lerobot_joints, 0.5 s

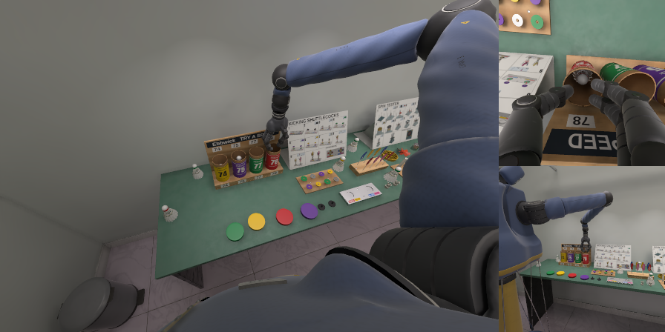R joints 111 47 -128 103 -66 9 53, 755 -369 202, 0 0 -100, 0 100 0, 29, tips 0 -26 176, 15 25 178, -15 24 178. Torso joints 779. Base. Camera 132 -31 812, 63 -20 -75, -30 -95 0
{"j1.pos": 111.5, "j2.pos": 47.1, "j3.pos": -127.9, "j4.pos": 103.3, "j5.pos": -65.7, "j6.pos": 8.9, "j7.pos": 53.2, "grip.pos": 19, "thumb_x.pos": 0.0, "thumb_y.pos": -26.3, "thumb_z.pos": 176.5, "index_x.pos": 15.2, "index_y.pos": 25.2, "index_z.pos": 178.4, "middle_x.pos": -15.2, "middle_y.pos": 24.5, "middle_z.pos": 177.9, "t1.pos": 779.0, "forward.pos": 0.0, "left.pos": 0.0, "turn_left.pos": 0.0}

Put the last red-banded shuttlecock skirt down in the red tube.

{"j1.pos": 112.8, "j2.pos": 46.5, "j3.pos": -126.2, "j4.pos": 105.0, "j5.pos": -67.7, "j6.pos": 9.8, "j7.pos": 55.5, "grip.pos": 19, "thumb_x.pos": 0.0, "thumb_y.pos": -26.3, "thumb_z.pos": 176.4, "index_x.pos": 15.2, "index_y.pos": 25.3, "index_z.pos": 178.3, "middle_x.pos": -15.2, "middle_y.pos": 24.7, "middle_z.pos": 177.7, "t1.pos": 778.9, "forward.pos": 0.0, "left.pos": 0.0, "turn_left.pos": 0.0}
